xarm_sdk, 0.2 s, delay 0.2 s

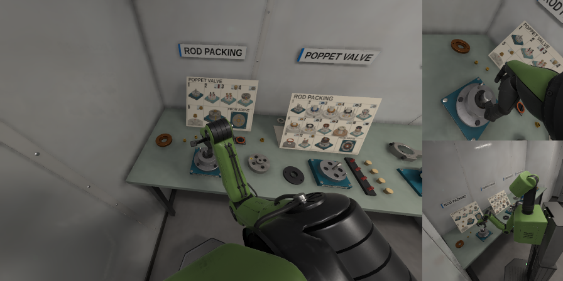R 493 -191 141, 0 0 -100, 99 -16 0, 36, tips 15 12 112, 15 82 113, 6 43 74, -10 41 66. Base. Head -26 49. Camera 121 -34 641, 59 -29 -75, -44 -90 0
arm.set_servo_cartesian([492.9, -190.7, 140.8, -180.0, 0.0, 80.7])
arm.set_gripper_position(316)
arm.move_thumb(14.9, 12.0, 112.0)
arm.move_index(15.2, 81.9, 112.7)
arm.move_middle(6.0, 43.5, 74.1)
arm.move_ring(-9.9, 40.6, 65.6)
base.move(0.0, 0.0, 0.0)
head.move(-25.9, 48.7)

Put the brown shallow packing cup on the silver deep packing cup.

arm.set_servo_cartesian([491.9, -191.1, 142.2, -179.8, -0.1, 80.8])
arm.set_gripper_position(534)
arm.move_thumb(16.4, -6.5, 118.6)
arm.move_index(16.2, 102.7, 114.9)
arm.move_middle(4.6, 58.9, 98.2)
arm.move_ring(-10.9, 45.1, 83.1)
